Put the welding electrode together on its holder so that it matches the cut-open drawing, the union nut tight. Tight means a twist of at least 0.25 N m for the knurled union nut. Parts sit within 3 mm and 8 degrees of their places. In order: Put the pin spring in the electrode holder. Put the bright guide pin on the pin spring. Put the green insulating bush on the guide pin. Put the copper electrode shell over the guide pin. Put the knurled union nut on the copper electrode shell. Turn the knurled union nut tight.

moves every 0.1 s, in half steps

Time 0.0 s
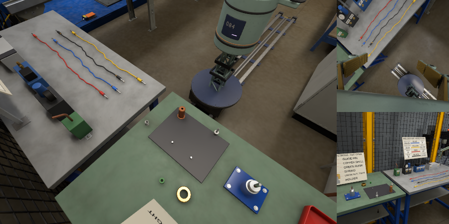C558 R467571456479597485512518598176e555396488

R500500500500500500460
R500502494500500500460
R502506480501498502460
R503514459501496504460
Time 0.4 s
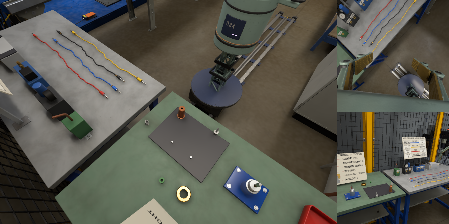C558 R467572455478596485511518598147e554397487

R507520437503496503460
R509526417504494505460
R508530401504492507460
R510534394502492508460
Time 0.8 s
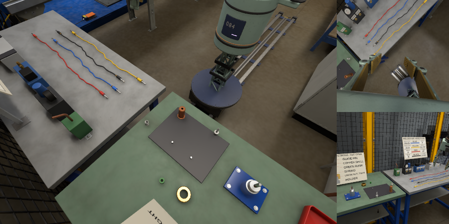C558 R469578436475596487506514599082e551399477

R510536389502492506460
R510534389500492506465
R512534393500492506500
R512534395501492508500
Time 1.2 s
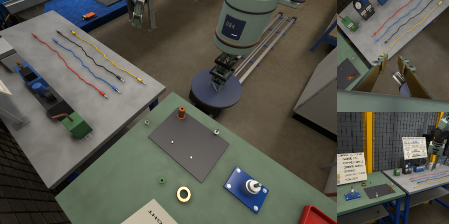C558 R470585413472595489500511599040e548405461

R512534395501492508500
R513536393500492506500
R508538390502492506500
R507538393502490508500
